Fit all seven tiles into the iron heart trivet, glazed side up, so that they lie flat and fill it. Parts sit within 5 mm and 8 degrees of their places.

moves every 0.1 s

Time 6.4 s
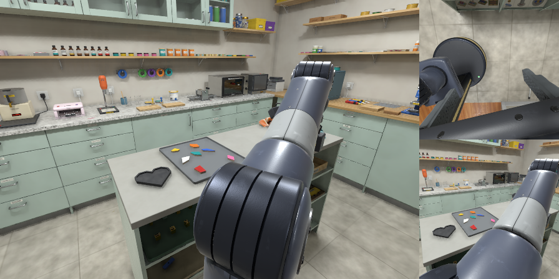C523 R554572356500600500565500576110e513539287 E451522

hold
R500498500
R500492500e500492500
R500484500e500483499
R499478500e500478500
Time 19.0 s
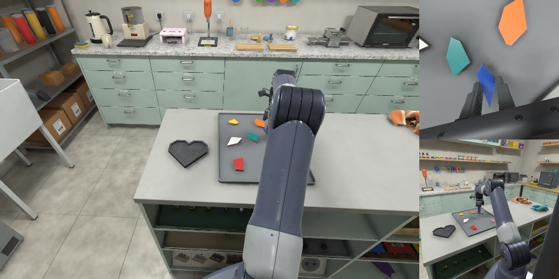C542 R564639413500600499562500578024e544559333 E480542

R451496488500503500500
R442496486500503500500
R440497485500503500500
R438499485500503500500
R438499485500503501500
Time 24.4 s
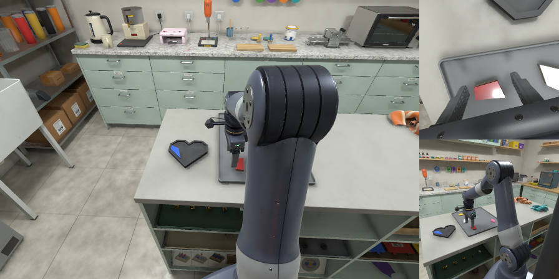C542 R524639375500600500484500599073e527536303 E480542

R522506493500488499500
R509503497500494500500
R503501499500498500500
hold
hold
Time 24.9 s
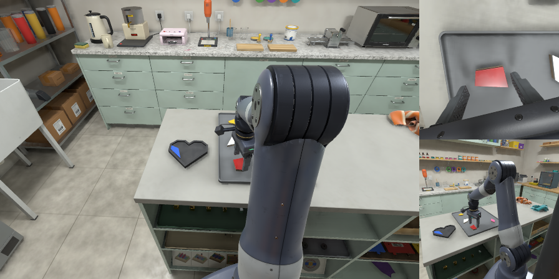C542 R530641373500600500473500596073e529536302 E480542

hold
hold
hold
R499500500
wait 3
R500505500
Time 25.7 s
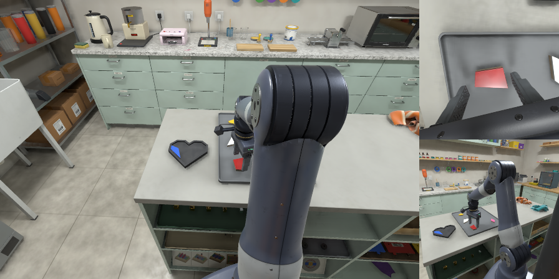C542 R530641373500600500473500596073e529536302 E480542

R499511499
R499512499
R500508499
R500504500
hold
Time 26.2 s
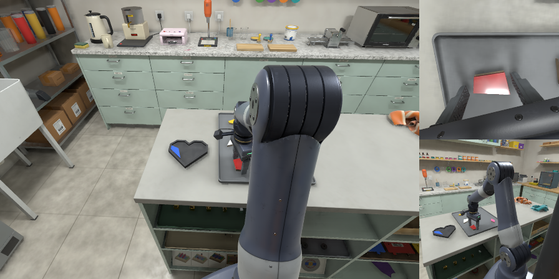C542 R529646373500600500473500596073e529537305 E480542

hold
R501499499500500500473
hold
hold
R500500500
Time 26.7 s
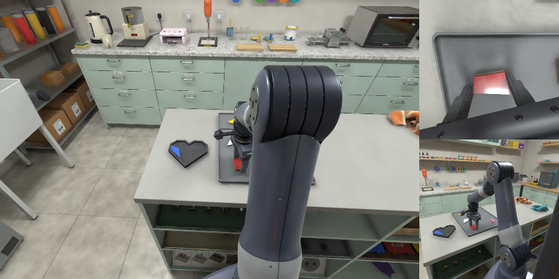C542 R529646373500600500473500596058e529537305 E480542

hold
hold
R500499499
R500495499
R500489499
R500484500
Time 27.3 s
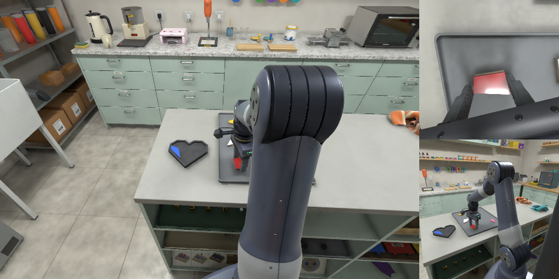C542 R529644373500600500473500596057e529537304 E480542

R500483500
R500488499
hold
hold
R501500500
hold
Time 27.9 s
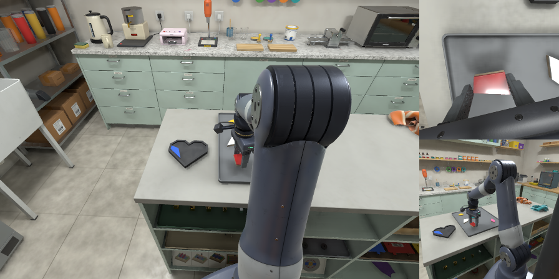C542 R529639373500600500473500596057e529536301 E480542

hold
R493497501500503500500
R484495502500507500500
R472495504500513500500
R461495505500517500500
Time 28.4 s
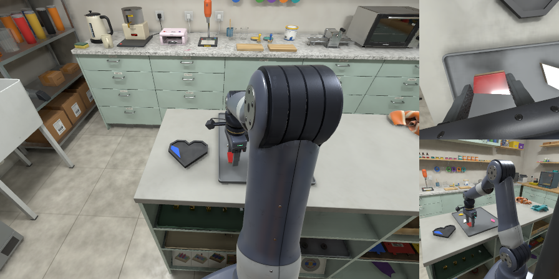C542 R520637374500600500487501599057e527536301 E480542

R453496506500520500500
R449498507500522501500
R450500508500522501500
R451502507500521500500
R452504507500521500500
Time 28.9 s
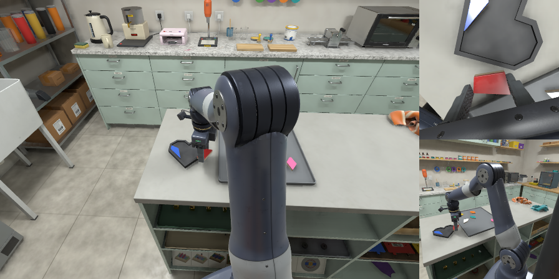C542 R494637378501600499526501596057e517539306 E480542

R456506507501519501500
R467506505501515501500
R481503502500509501500
R491500501500504501500
hold
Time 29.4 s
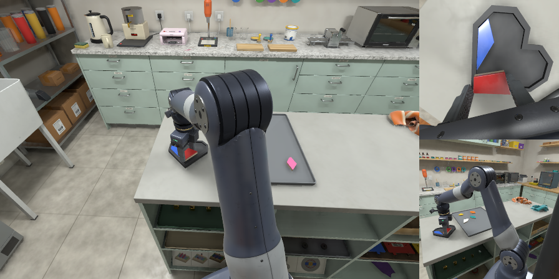C542 R480640380500600500545500589057e510542311 E480542

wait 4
R502499499
hold
hold
hold
R501502500500501500500
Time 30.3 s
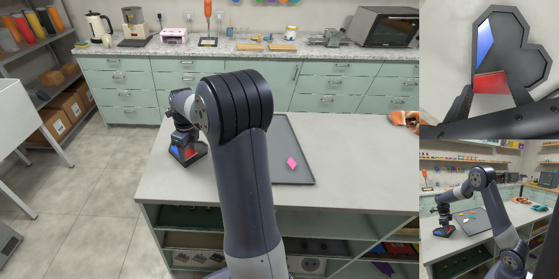C542 R481639380500600500545500589057e511542310 E480542

R501505500
R502506500
R501505500
R500503500
R500502501
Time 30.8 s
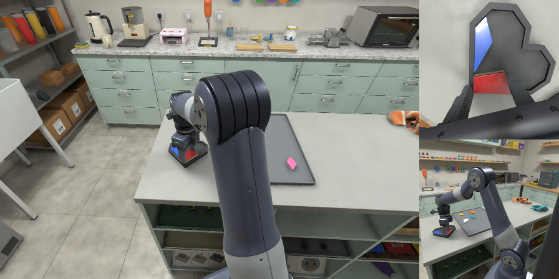C542 R481642380500600500545500589057e510543312 E480542

R500502501
R501503500
R500503498
R500503497
hold
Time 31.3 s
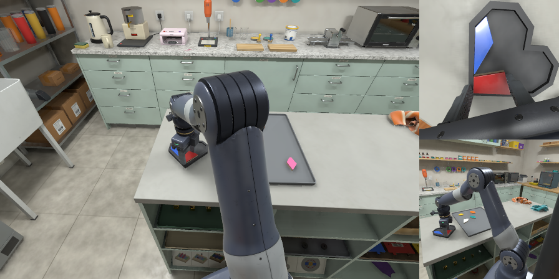C542 R481644380500600500545500589057e510543312 E480542

hold
hold
R501499499500500500515
R501500499500500500506
hold
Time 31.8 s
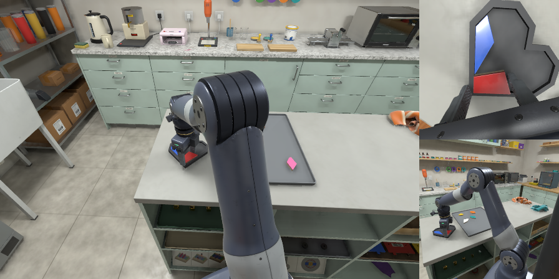C542 R481644380500600500545500589063e510543312 E480542

hold
R501499500
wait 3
R500494499
R502488500500500500503
R508486503
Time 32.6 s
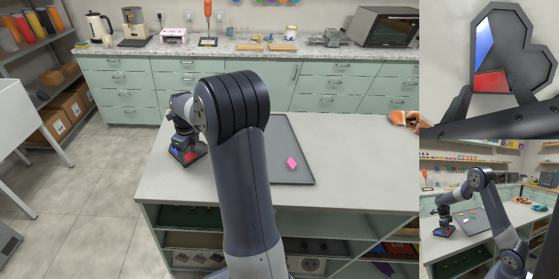C542 R481642380500600500545500589065e510543312 E480542

R518487507500501500493
R533488515500502500500
R547490521500502500491
R555493525500503500500
R558496527500503500497
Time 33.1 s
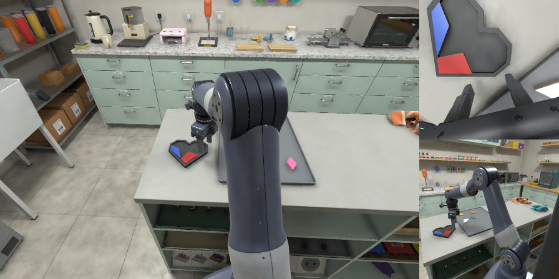C542 R500636389500600499549501587055e518543314 E480542

R557499527500503500500
R558500527500503499500
R558502527501503499500
R556504526501503500500
R556508526500503500500
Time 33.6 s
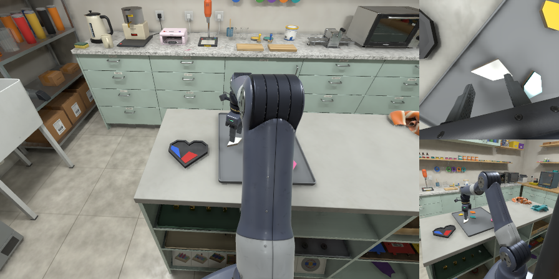C542 R531637404499600500553501585052e530549325 E480542

R550511523500503499500
R538510517
R525505510
R512502504
R504500501501501500500
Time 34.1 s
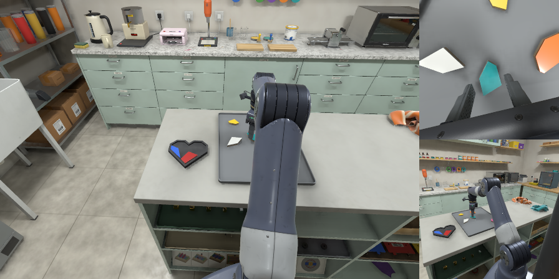C542 R548641413500600499556501583052e537557333 E480542

hold
hold
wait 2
R499499499
hold
R499499499
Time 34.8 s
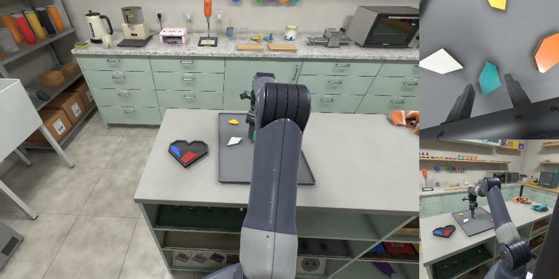C542 R548641413500600500556500583052e537557333 E480542

hold
hold
hold
R500506499
R500511499
R500512499
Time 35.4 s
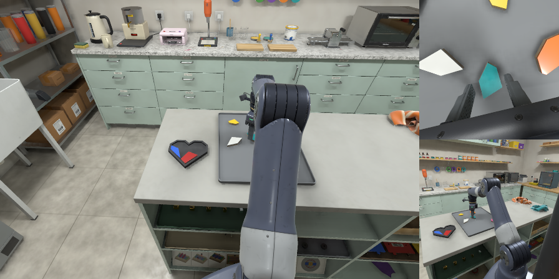C542 R548644413500600500556500583052e537558333 E480542

R500508499
hold
hold
R500500499500500500473
hold
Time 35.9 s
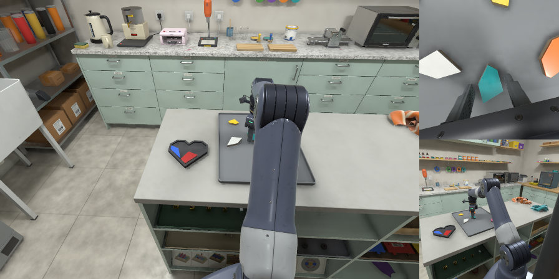C542 R548646413500600500556500583047e537558334 E480542

hold
hold
R501498499
R501493499
R500488499
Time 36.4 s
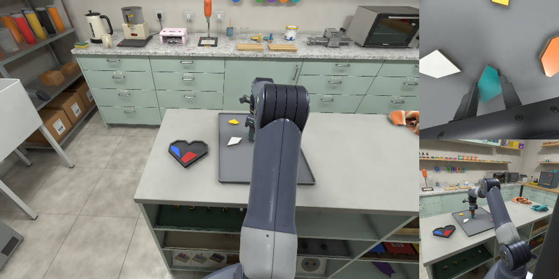C542 R548645413500600500556500583036e537558333 E480542

R500484499
R500483499
R500488499
R500495499
hold
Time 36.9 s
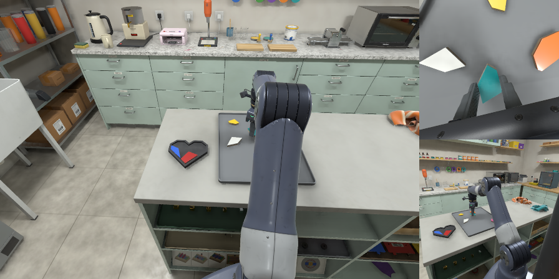C542 R548639412500600500556500583036e537556332 E480542

hold
R493497497500506500500
R484494494500513500500
R471493489500524500500
R460494485500534500500
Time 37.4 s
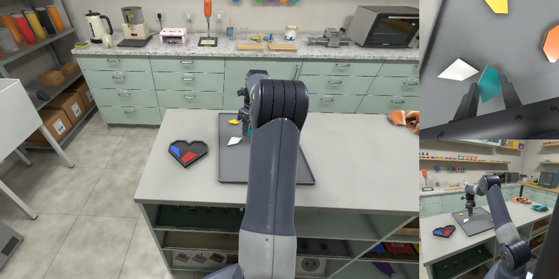C542 R539637409500600500576500565036e534554329 E480542

R453496482500540500500
R451497481500542500500
R450497481500544501500
R451498481500543501500
R452500481499542501500
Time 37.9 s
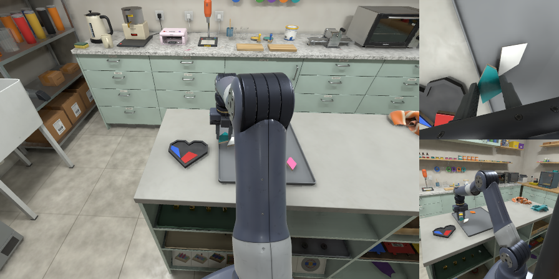C542 R513636399500600500600500491036e523547322 E480542

R450502481499544500500
R452505482500542500500
R457506483500538501500
R468505487500529501500
R480503492500519500500
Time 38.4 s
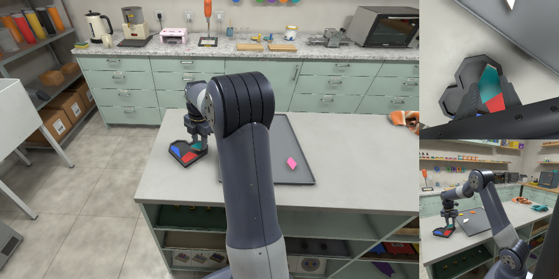C542 R491639391500600500573500432036e514546318 E480542

R491501496500509500500
hold
hold
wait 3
R502499499
hold
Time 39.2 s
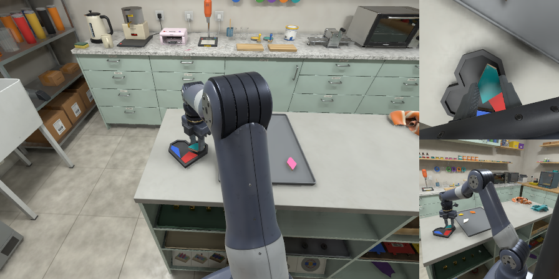C542 R489639390500600500570500428036e513546317 E480542

hold
hold
R501503500500501500500
R500505500
R500506500
